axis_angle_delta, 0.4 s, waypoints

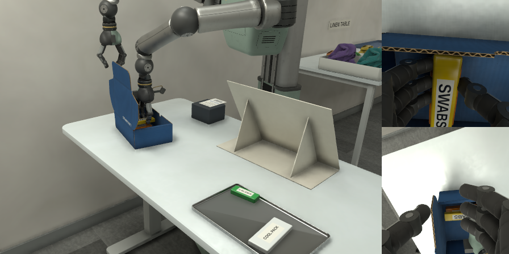R 623 -203 1016, 0 1 -100, -99 -13 0, 34, tips 0 -27 145, 23 25 146, 0 25 147, -23 25 147. L 514 -44 802, 0 0 -100, -14 99 0, 25, tips 0 22 144, 23 -21 146, 0 -21 146, -23 -21 146. Base. Camera 822 1363 1361, -32 -87 -38, -94 34 2

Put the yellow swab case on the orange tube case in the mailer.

right rotation: -0.99 0.15 -0.04 0.1; gripper: 3.4; thumb: 0.0 0.0 0.0; index: 0.0 0.0 -0.1; middle: 0.0 0.0 -0.1; ring: 0.0 0.0 0.0
left position: 0.1 0.0 -0.4; rotation: -0.63 -0.76 -0.17 0.2; gripper: 1.0; thumb: 0.0 -1.3 -0.4; index: 0.0 0.7 -0.2; middle: 0.0 0.7 -0.2; ring: 0.0 0.8 -0.2
base: 0.0 0.0 0.0
